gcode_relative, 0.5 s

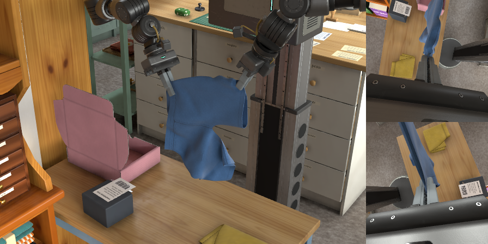R 455 -60 364, 7 57 -82, 100 -9 2, 3. L 459 195 465, 0 -48 -88, -100 0 0, 3. Base. Camera 1644 979 1109, -67 -57 -47, -64 77 0

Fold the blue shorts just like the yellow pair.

T1 G91 G1 X6.5 Y-42.0 Z15.2 A-6.9 B1.4 C3.6 S0.0
T2 G91 G1 X4.5 Y-23.7 Z-10.5 A-3.3 B-0.1 C-0.1 S0.0
